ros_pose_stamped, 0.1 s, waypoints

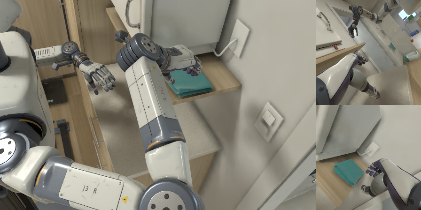R 505 -78 1286, 33 11 -94, 89 30 35, 40, tips 15 19 124, 21 74 126, 4 74 125, -12 74 122, -27 76 109. L 329 207 1009, 30 -64 -71, -30 64 -71, 96, tips 15 12 123, 21 -106 124, 4 -106 125, -13 -107 122, -28 -104 102. Base. Camera 196 -584 1778, 31 61 -73, 93 -37 8
right_pose: {position: {x: 0.5055, y: -0.0776, z: 1.2864}, orientation: {x: 0.574, y: 0.799, z: 0.145, w: 0.103}}
right_gripper: {position: 0.0403}
right_thumb: {thumb_x: 0.0151, thumb_y: 0.0186, thumb_z: 0.1245}
right_index: {index_x: 0.0209, index_y: 0.0737, index_z: 0.1257}
right_middle: {middle_x: 0.0041, middle_y: 0.0741, middle_z: 0.1254}
right_ring: {ring_x: -0.0125, ring_y: 0.0741, ring_z: 0.1218}
right_little: {little_x: -0.0272, little_y: 0.0756, little_z: 0.1091}
left_pose: {position: {x: 0.3292, y: 0.2068, z: 1.0088}, orientation: {x: -0.199, y: 0.902, z: -0.372, w: 0.085}}
left_gripper: {position: 0.0960}
left_thumb: {thumb_x: 0.0151, thumb_y: 0.0120, thumb_z: 0.1231}
left_index: {index_x: 0.0211, index_y: -0.1057, index_z: 0.1242}
left_middle: {middle_x: 0.0040, middle_y: -0.1062, middle_z: 0.1253}
left_ring: {ring_x: -0.0125, ring_y: -0.1069, ring_z: 0.1216}
left_little: {little_x: -0.0281, little_y: -0.1044, little_z: 0.1022}
base: {forward: 0.0000, left: 0.0000, turn_left: 0.000}

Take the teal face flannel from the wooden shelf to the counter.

right_pose: {position: {x: 0.5061, y: -0.0282, z: 1.2599}, orientation: {x: 0.565, y: 0.803, z: 0.157, w: 0.106}}
right_gripper: {position: 0.0333}
right_thumb: {thumb_x: 0.0151, thumb_y: 0.0206, thumb_z: 0.1245}
right_index: {index_x: 0.0210, index_y: 0.0696, index_z: 0.1256}
right_middle: {middle_x: 0.0040, middle_y: 0.0698, middle_z: 0.1254}
right_ring: {ring_x: -0.0125, ring_y: 0.0698, ring_z: 0.1217}
right_little: {little_x: -0.0274, little_y: 0.0719, little_z: 0.1093}
left_pose: {position: {x: 0.3293, y: 0.2069, z: 1.0090}, orientation: {x: -0.199, y: 0.903, z: -0.374, w: 0.078}}
base: {forward: 0.0000, left: 0.0005, turn_left: 0.000}
